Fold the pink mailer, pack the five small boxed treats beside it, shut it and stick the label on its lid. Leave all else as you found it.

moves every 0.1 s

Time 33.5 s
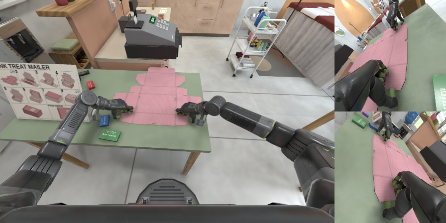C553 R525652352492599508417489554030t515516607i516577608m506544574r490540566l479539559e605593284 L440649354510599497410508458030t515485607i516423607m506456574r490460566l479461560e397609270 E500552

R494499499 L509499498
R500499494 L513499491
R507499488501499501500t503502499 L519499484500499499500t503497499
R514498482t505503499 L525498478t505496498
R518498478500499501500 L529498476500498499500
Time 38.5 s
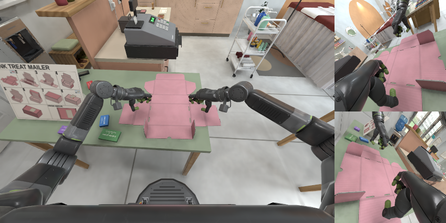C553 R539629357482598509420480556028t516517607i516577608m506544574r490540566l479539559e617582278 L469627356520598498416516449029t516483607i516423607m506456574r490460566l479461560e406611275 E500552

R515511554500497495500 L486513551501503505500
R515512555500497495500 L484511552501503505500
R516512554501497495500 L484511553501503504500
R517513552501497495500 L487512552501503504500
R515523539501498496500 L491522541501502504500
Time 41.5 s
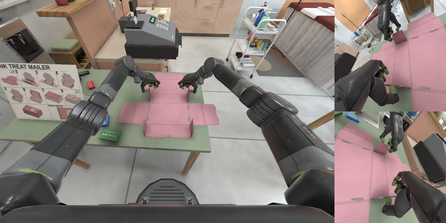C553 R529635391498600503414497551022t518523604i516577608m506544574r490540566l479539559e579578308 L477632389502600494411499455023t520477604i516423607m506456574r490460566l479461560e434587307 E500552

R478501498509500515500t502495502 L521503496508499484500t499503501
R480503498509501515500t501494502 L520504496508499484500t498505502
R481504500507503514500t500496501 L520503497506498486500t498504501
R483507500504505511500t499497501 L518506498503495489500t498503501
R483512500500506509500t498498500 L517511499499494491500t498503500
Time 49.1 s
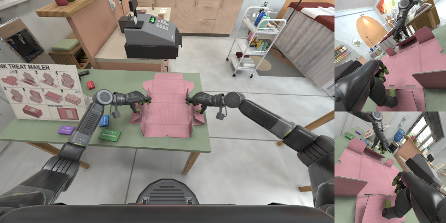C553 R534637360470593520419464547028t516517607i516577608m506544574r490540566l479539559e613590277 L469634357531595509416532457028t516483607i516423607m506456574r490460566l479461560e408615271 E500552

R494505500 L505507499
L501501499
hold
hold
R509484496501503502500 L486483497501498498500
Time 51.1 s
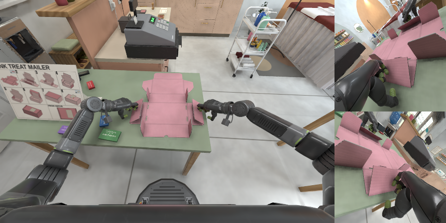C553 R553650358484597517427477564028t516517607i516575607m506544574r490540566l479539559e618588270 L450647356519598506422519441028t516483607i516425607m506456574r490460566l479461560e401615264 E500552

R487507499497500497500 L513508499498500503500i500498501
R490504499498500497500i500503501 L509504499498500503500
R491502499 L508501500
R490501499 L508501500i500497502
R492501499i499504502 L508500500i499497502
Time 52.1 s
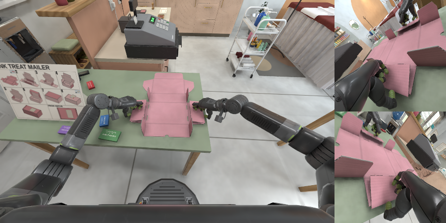C553 R547646358489598513426483565031t512515608i516578608m506544574r490540566l479539559e616588274 L456643357514599503421513440031t512486608i516423608m506456574r490460566l479461560e403614267 E500552

R486477499t504509498i501491497m500500497r500500497l500500498e500492507 L512477500t504489499i502511497m500500497r500500497l501500497
R484478498500500501500t505514497i502487496 L514477499500500499500t505486497i502511496m500500497r500500497
R481479498502500503500t505513497i501492498m500500497r500500497l501500497 L517479498502500497500t505490498i501504499m500500497r500500497l501499497
R480482498502500504500t505508499i500500501m500500497r500500497 L517484497502500496500t505493499i499498501m500500497r500500497
R485489499502500503500t505504500i499505502m500500497l501501498 L512492498501500496500t505494498i499498502m500500497r500500497l500500498
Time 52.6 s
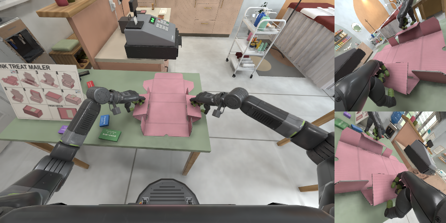C553 R540635358486598515426480564021t512520606i518568605m506544569r490540562l479539556e616585278 L462632357517598505421516441022t512481606i517432605m506456569r490460561l479460555e404613271 E500552

Rt505501501i499506502m500500497r500500497l500500498 L506499500t505497500i499498502m500500497r500500497l500500498
R497503500500500501500t504498502i499505502m500500497l500500498 L503502500500500499500t504500500i500498501m500500497r500499498
Ri499504501r500501498l500501498 L502503500m500500499l500499499e504504498
Rt502496502r500502500l500501499 Lt502502501i499497501m500500501r500499501l500499501
Ri500503501m500500502r500501501l500500501 Lt502502501m500500503r500499502l500500502
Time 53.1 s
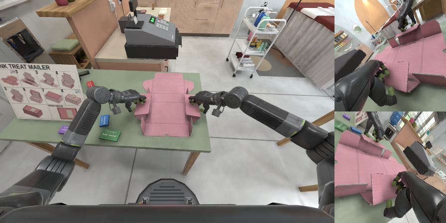C553 R539634358485598516426479564025t513519606i517574607m506544566r490541559l479541553e616585277 L462631357518598505421517441021t514479605i517430606m506456567r490459560l479460554e405614271 E500552

Rt503497501m500500503r500500502l500499502 Lt502502501m500500503r500500503l500501503
R500504499m500500504r500500503l500499503 L498503499m500500503
R509503499499498500500m500500503 L489503499499503501500r500500502
R517498498499496500500i499502500r500500502l501500502 L480498499499506502500m500500502r500500502l501500501
R521486499499494499500m500500502r500500502 L476483500500509502500m500500502l501500501
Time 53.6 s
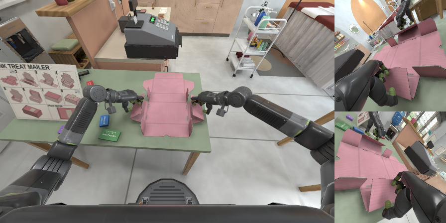C553 R544634357485598514424480561029t516516607i516576607m506544571r490541563l479539557e617584276 L457631356516599503418515445024t516481606i517428607m506456571r491459563l479461557e403612271 E500552

R518473499498493499500m500500504l500500502 L480468501499511502500t500502500i499494500m500500503r499500502l500500502
R511465500498492499500r500500502 L493457502499513503500i499495500r499500502
R502462499498492499500m500500502l500500502 L508455503499514504500l500500502
R492466492498491498500r500500502 L527466503498514504500t500501500m500500501
R484472483497491498500r500499501 L542478502498514504500
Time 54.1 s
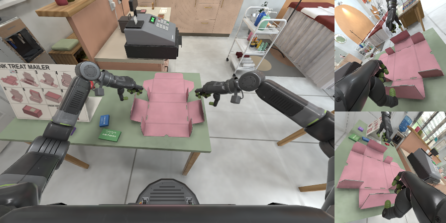C553 R545618355486599509415484550029t516516607i516577607m506544574r490541566l479539559e619577278 L461613357511599498407509466028t516483606i516423607m506456574r490459566l479461560e402602283 E500552

R480483472497491498500 L551489501498514504500
R478491464497491499500 L553496500499513504500
R477497459498491499500e504496496 L552501500499513504500
R476499458498491499500 L551503501499513503500
R477500459498492498500 L549502502499513503500
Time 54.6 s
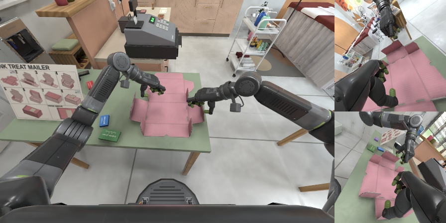C553 R534615337488599503408488537029t516516607i516577607m506544574r491540566l479539560e620575277 L486613357503600494401502488028t516483607i516423607m506456574r490459566l479461560e419597297 E500552

R479502463497493498500 L544501501499511503500
R487501477 L526500500500506502500
R495500491499498500500
R498499498
L498499498
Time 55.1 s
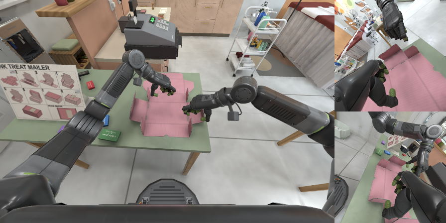C553 R529616329489599500406490532029t516516607i516577607m506544574r491540566l479539560e620576277 L495613357499600493400499496028t516483607i516423607m506456574r490459566l479461560e428594302 E500552

hold
hold
Rt500500502i500502504m500500502
Rt501495509i501509512m499502515
Rt503485515i503519516m499518537
Rt498476513i507524511m500549546
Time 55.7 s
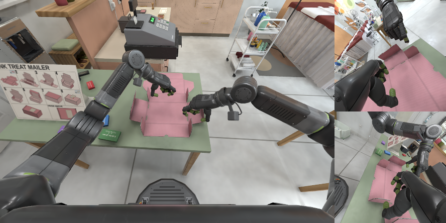C553 R529616329489599500406490532041t517510616i517588620m505546592r491540566l479539560e620576277 L495613357500600493400499496028t516483607i516423607m506456574r490459566l479461560e428594302 E500552

Rt497479507i505518504m501558533
Rt498486501i505508501m501540512
Rm501521501
hold
Rt500499500
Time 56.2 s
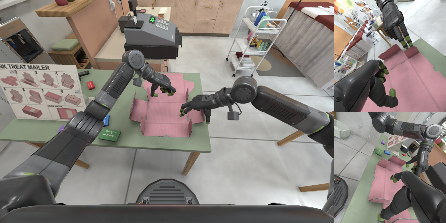C553 R529616329489599500406490532096t516488623i524605624m506605626r491540566l479539560e620576277 L495613357500600493400499496028t516483607i516423607m506456574r490459566l479461560e428594302 E500552

Lt501501502i500498503m500500501
Ri500501500 Lt502505509i500492511m499499513
Lt502514516i501481517m499484537
Lt497523514i505475512m499460546
Lt497523507i505484505m501446534
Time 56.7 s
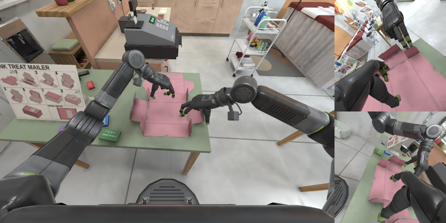C553 R529616329489599500406490532096t515487623i524605625m506607626r491540566l479539560e620576277 L495613357500600493400499496060t517497622i517402624m505442611r490459566l479461560e428594302 E500552

Lt500515501i506493500m501455514
Lt500506499i504498500m501474502
Lm501488500
Lt499501500i501499500
hold
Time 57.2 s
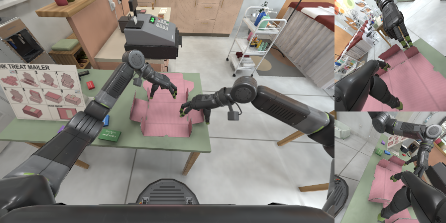C553 R529616329489599500406490532096t515487623i524605625m506607626r491540566l479539560e620576277 L495613357500600493400499496096t515512623i524394624m506394625r490459566l479461560e428594302 E500552

hold
R500511500t500503501i500498501m500498500 L498519502500501500500t500498501i500502501m500502500
R500524501t500509502i500492501m500493500 L498540505
R500531501500501500500t500513502i500488501m500488500 L499553504
R500528501t499512501i500489500m500489500 L501552502
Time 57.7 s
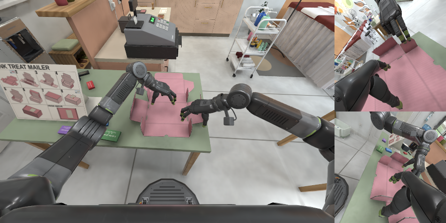C553 R530625330489599500406490533083t516498625i524594626m506597625r491540566l479539560e619579276 L495629359499600493400499497096t515511624i524396625m507395625r490459566l479461560e429598299 E500552

R501526499t499510500i500490500m500488500 L500550500
R501524499t500508499i500490500m500488500 L498546499
R500522499t500508500i500490500m500488500 L498536498
R499519500t500509500i500490500m500488500 L499523498
R499512500t500510500i500489500m500488500 L498513498
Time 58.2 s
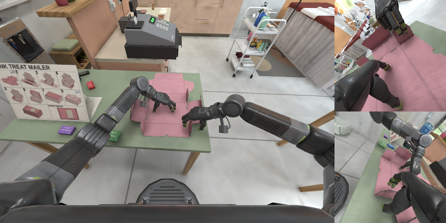C553 R530637330489599500406490533052t515512625i524579626m506579626r491540566l479539560e618584275 L496645360501600494400501497096t515512623i524396625m507396625r490459566l479461560e432604296 E500552

Rt500508500i500488500m500488500 L498512498
R499500501t500509500i500493500m500494500 Lt500497501
Rt500502500m500499500 Lm499499501
Rt501508498i499494498m500495498r500500499l500500499 Lt500496501
Rt500502500i500498500m500498500r499500500l500499500
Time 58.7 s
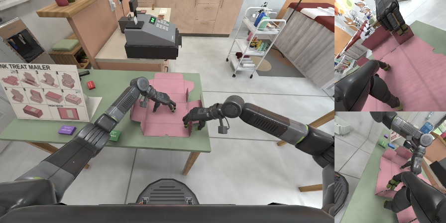C553 R530638331489599500406489533030t516523624i523567625m506568625r490540565l479539559e618585275 L496645360501600494400501497096t515513623i524396625m507396624r490459566l479461560e432604296 E500552

Rt500504499i500497499m500498499 Lt500495502
R499500502t501514497i500494498m500495498r500501498l500500499 Lm499498502
R499500503t500502500i500501500m500499500r500501500l501500500 Lt500494502
Rt500508499i500498500m500496500r500500499l500500499
Rt499494502i500505502m500503502r500500502l500500501 Lt500494502
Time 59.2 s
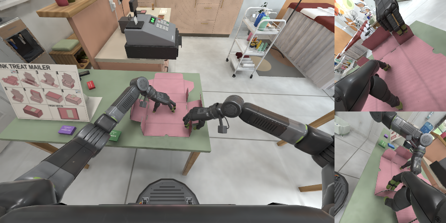C553 R530638331489599500406490533019t516531623i523565625m506565624r490540565l479539559e618585276 L496645360501600495400501497096t515512623i524396625m507396625r490459566l479461560e432604296 E500552

Ri500503501r500500501 Lm499498501
hold
Rt500505500i500494500m500495500 Lt500494502
Ri500494500
Rt500506500i500494500m500494500
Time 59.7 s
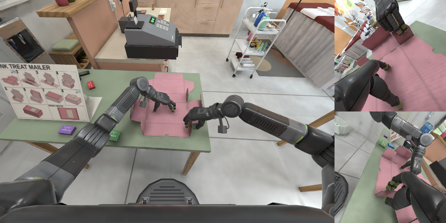C553 R530637331489599500406489533016t515531624i523562626m506563625r490540566l478539560e618585276 L496645360501600495400501497096t515511623i524396625m507396625r490459566l479461560e432604296 E500552

Rt500504500i500494500m500495500 Lt500493502
Rt500504500i500494500m500495500
Rt500504500i500493500m500494500
Rt500505500i500493500m500494500 L498512499m499498501
Rt500505500i500494500m500494500
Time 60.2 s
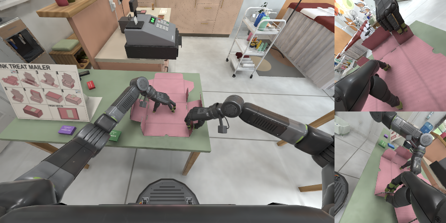C553 R530637331489599500406489533004t515536625i524555626m506556626r490540566l478539560e618585276 L496645360501600495400501497096t515511623i524396625m507396625r490459566l479461560e432604296 E500552

Rt500501499i500497499m500499499
Rt501509497i499496498m499496497r500500499l501500499 Lt500493502m498498501
Rt502517493i498493496m499492495r500500497l501500497
Rt503522491i498494496m499490495
R499497504r500500497l501500497 Lt500493502
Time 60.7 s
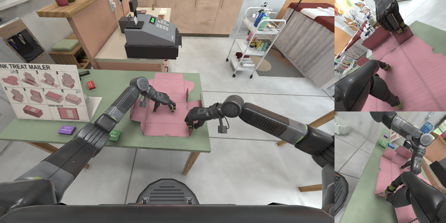C553 R530638331489599500406490533000t514538624i523549625m506555625r490540563l479539557e618585276 L496645360501600494400501497096t515511623i524396625m506395625r490459566l479461560e432604296 E500552

R499492510t503521492i498492496m499489495r500500497l501500497
R500489516
R500489519r500500497l500500498
R499490521m500487493r500501497l500500498
R498492522 Lm501500501
